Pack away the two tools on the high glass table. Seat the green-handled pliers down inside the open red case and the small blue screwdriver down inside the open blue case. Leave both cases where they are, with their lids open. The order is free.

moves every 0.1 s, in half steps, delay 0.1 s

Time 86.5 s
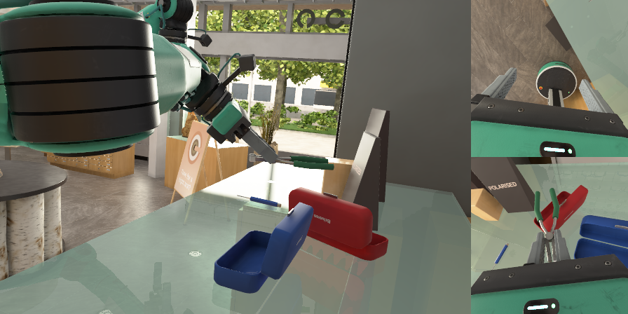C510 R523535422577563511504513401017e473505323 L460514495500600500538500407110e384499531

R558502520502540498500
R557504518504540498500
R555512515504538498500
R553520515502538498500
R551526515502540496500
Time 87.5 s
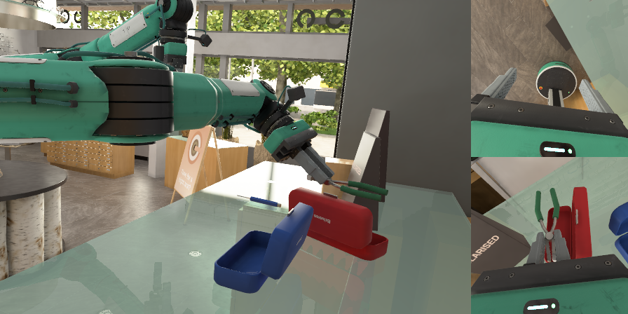C510 R550547431567562459437518425017e468512372 L460514495500600500538500407110e384499531

R504556498500522498500
R498534496
hold
hold
R495498491500500500500
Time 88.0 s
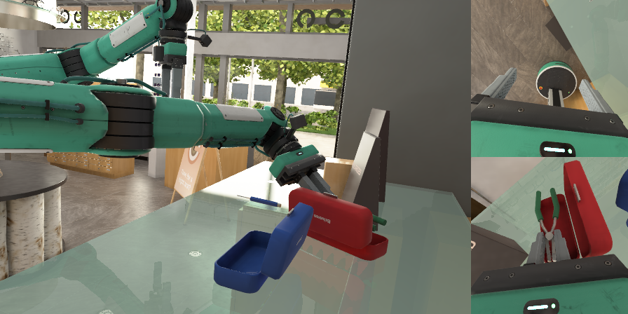C510 R553558432560561448425519437017e459519389 L460514495500600500538500407110e384499531

R495500493
R495506493
R495514489
R495522489
R495526491
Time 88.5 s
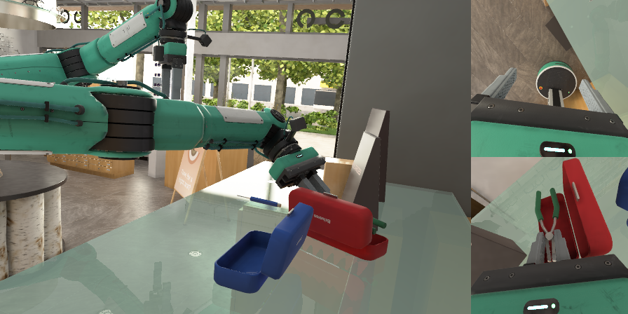C510 R552560431559561448425519437017e460520388 L460514495500600500538500407110e384499531

R495528493
R495528493
R494524495
R494518495
R494512495
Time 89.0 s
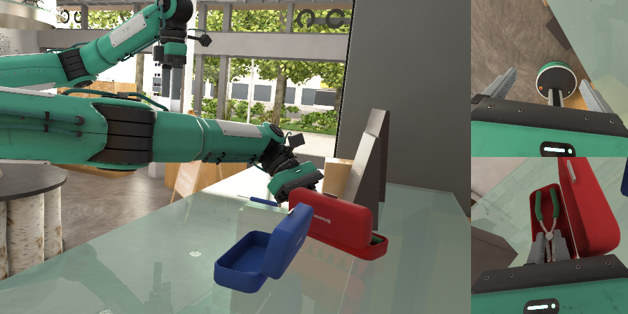C510 R552568431559562448425519437017e459524388 L460514495500600500538500407110e384499531

R494508495
hold
hold
R497500494
hold
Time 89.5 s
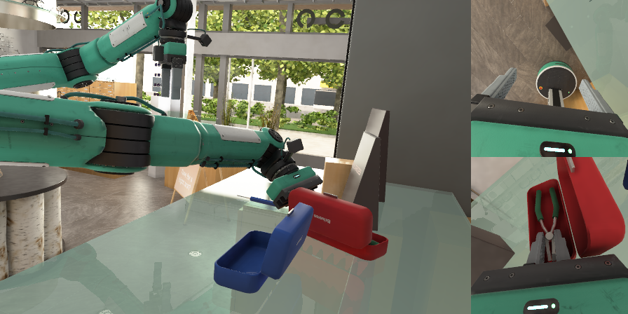C510 R552570431560561448425519437017e458525389 L460514495500600500538500407110e384499531

hold
R497498494502500500514
R497498494502500500507
hold
hold
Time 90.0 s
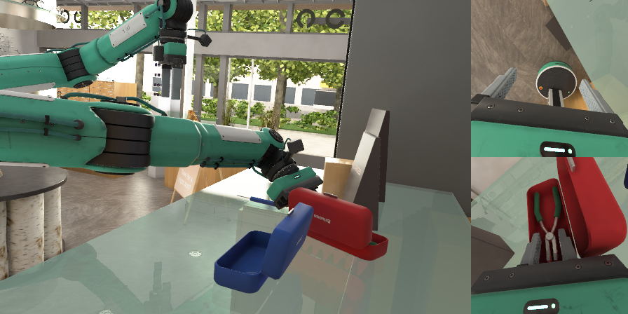C510 R552570431559561448425519437030e458525389 L460514495500600500538500407110e384499531

R492492495 L500500496500498500494
R488474499 L517512492500488500500e513494489
R485448505 L535526487500476502484e522484480
R479418510502500502500 L548534485498462504500e527476475
R475398510504500504500 L550536485498450504489e527470471
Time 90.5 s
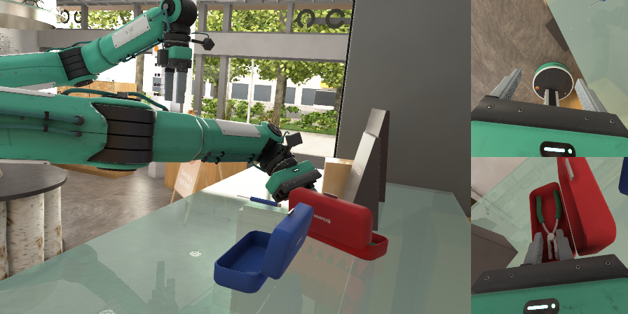C510 R551565432560561448425520437024e460522387 L464517494499600500546500411093e385497530

R480392494511500513500 L550534483498444504500e529468467
R487402473518500522500 L550532483496444504489e534482465
R492418443523502526500 L550532483496444502500e537502468
R492438423525502529500 L550536483496444502488e541518468
R491456407527500531500 L552536483496446502500e537518468
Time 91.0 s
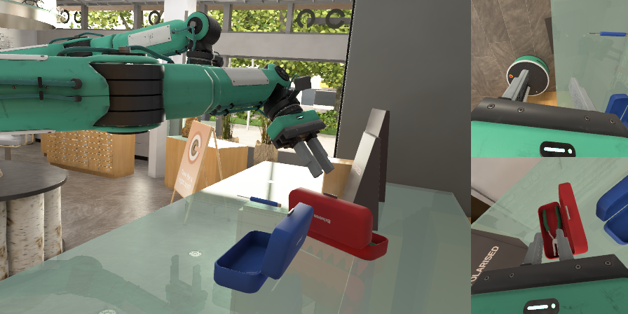C510 R547540429550574456422516439024e465507377 L477527491496600495582500443071e393492522

R488474400527500531504 L550536483494446501489
R488488396527500531500 L550536483494444499500
R488498400527500531518 L552536485494444499500
R490502401527500531500 L552538487494446499500
R490504402525502531518 L554538485494446499500
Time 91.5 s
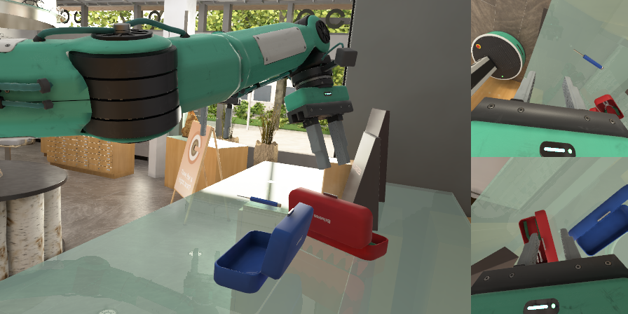C510 R545534404528593477419510442046e473506346 L492537487499599488600500490048e402496514

R490504399525502531500e502512420 L554536485494444497500
R488506400525500531506e496502419 L554536485494444497500
R488504414520500522500e495492431 L552538487496444498500
R492500439513500513500e494490455 L550540487496446496500
R493496469505500507500 L547544489494446495500
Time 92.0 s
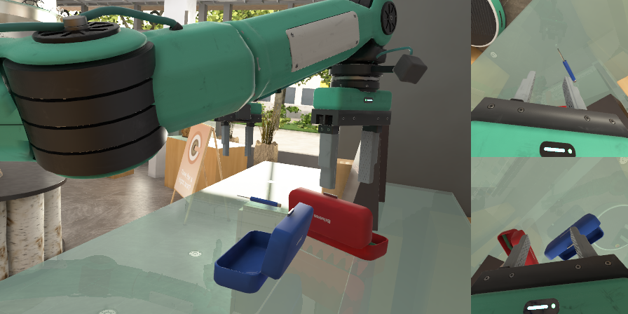C510 R543535379503600498418502443070e473508322 L506547483506599484592501540048e410502505

R495498491 L545546492494444495500
L545550494497444494500
L543550496497448494500
L531550495498458496500
L516544498498468496500
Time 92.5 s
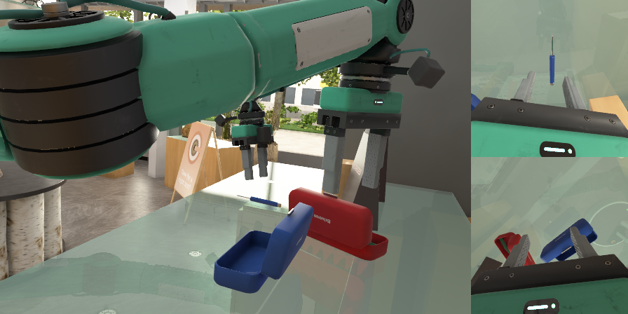C510 R543535375500600500418501443070e473507318 L520560481517597486562501579048e416509496

L504526498
L498508502500494498500
R496496502
hold
hold
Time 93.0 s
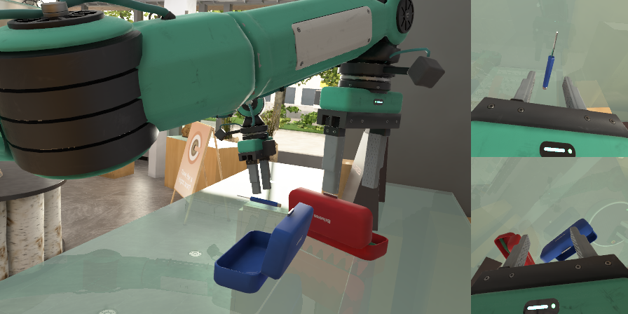C510 R543535375500600500418501443070e473507318 L522567480521597488549500587048e417512494

hold
L494496501
R494496501 L492494503
hold
hold
R496498502 L494498499
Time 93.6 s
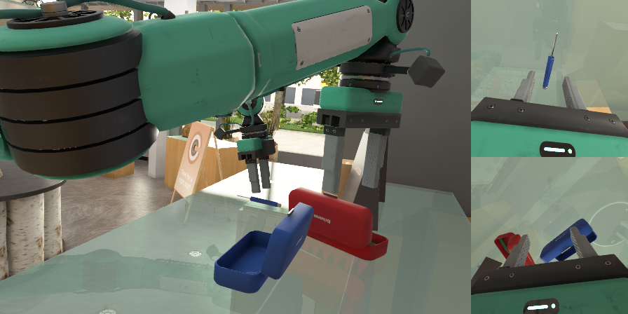C510 R542535375500600500418501443070e473507318 L522566481521597488549500587048e417511495

hold
L496502498500500500480
L499512494500502498500
L499522490
L499528492
L501526494
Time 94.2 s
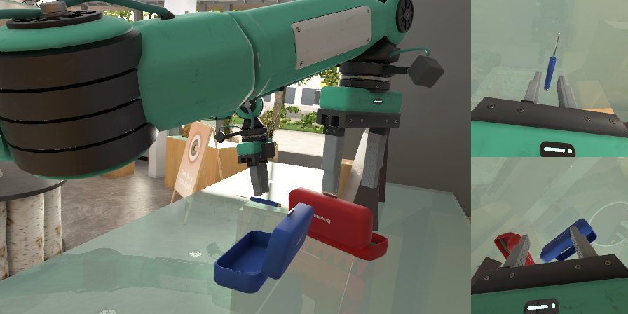C510 R542535375500600500418501443070e473507318 L522569480521597488550500587028e417513495

L498518498
L498506498
L496500500
hold
L494498501498500500472
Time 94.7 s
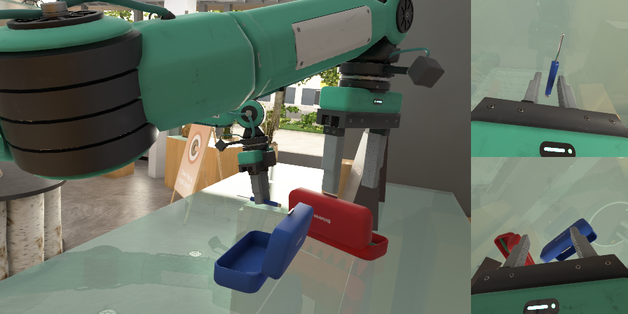C510 R542535375500600500418501443070e473507318 L523573478521597488550500587028e418515493

hold
L496498502500500500500
L496498500
hold
hold
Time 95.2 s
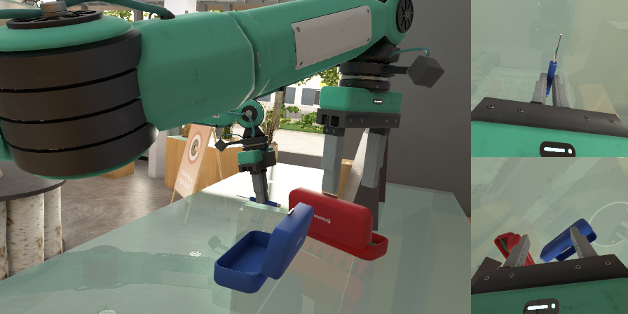C510 R542535375500600500418501443070e473507318 L523573479521597488550500587011e418515493

hold
L490474501500504500500
L484450496500510500500
L478432478502520498500
L473434453502530498500
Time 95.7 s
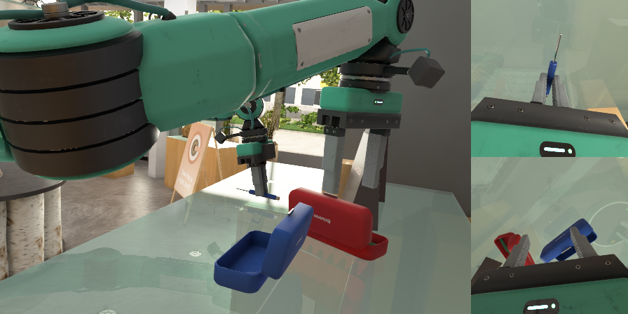C510 R543535375500600500418501443070e473507318 L522567478521597487554500584011e417513495

L476446433502534498500
L481466424502536498500
L488482418502538498500
L488490416502538496500
L486494416500538496500
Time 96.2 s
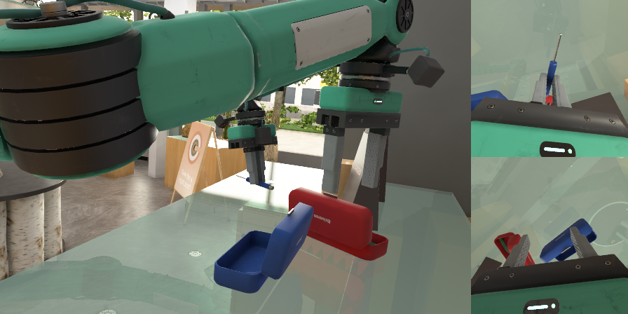C510 R542535375500600500418501443070e473507318 L518557459518597483578496563011e417507494

L486496418500538496500
L488500418500538498500
L490500421500536498500
L488498420500536496500
L488496418501536494500
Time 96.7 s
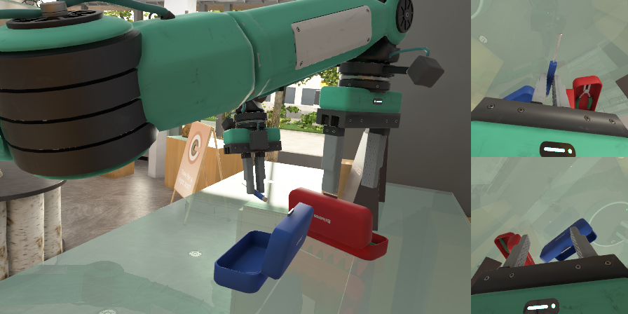C510 R542535375500600500418501443070e473507318 L516557437514597479594494533011e421507486

L488494418500538496500
L490494419500538496500
L490496417500538496500
L490500417500536496500
L490500419500536496500
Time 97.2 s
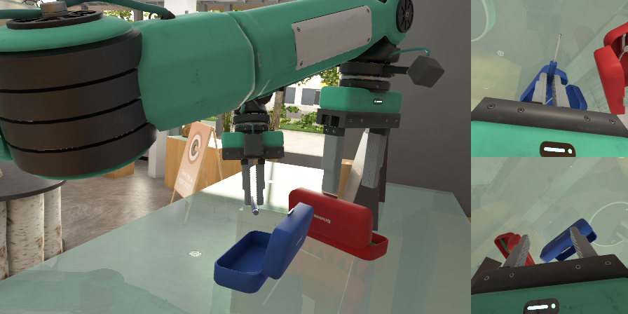C510 R542535375500600500418501443070e473507318 L514556415510596475599490499011e424508473

L488502420498538496500
L488502418498538496500
L488504418498534496500
L489508431498526496500
L491514449500518498500
